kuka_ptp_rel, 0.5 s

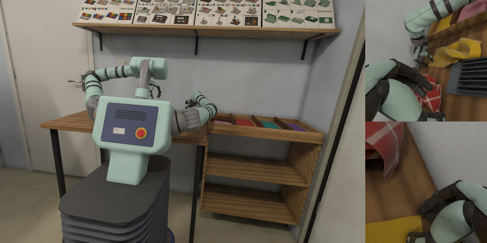R joints 103 46 -52 55 101 -79 20, 783 -156 813, -2 -1 -100, 85 52 -2, 29, tips 13 18 105, 18 59 106, 4 60 105. L joints 136 69 -69 119 118 -83 71, 507 40 987, 7 -6 -100, -77 63 -9, 35, tips 13 -15 104, 18 -63 105, 3 -63 106. Torso joints 53. Base. Camera -651 -317 1158, 95 13 -27, 15 -99 6

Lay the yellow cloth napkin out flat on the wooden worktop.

R: PTP_REL {A1 -0.25, A2 0.39, A3 -0.03, A4 0.82, A5 -0.06, A6 0.04, A7 0.40}
R: GRIP(21.1)
R: SET_thumb({thumb_x -0.9, thumb_y 2.2, thumb_z 0.0})
R: SET_index({index_x 0.0, index_y -1.5, index_z -0.1})
R: SET_middle({middle_x 0.0, middle_y -2.8, middle_z 0.2})
L: PTP_REL {A1 0.06, A2 0.04, A3 0.01, A4 0.10, A5 0.02, A6 -0.02, A7 0.09}
L: GRIP(35.4)
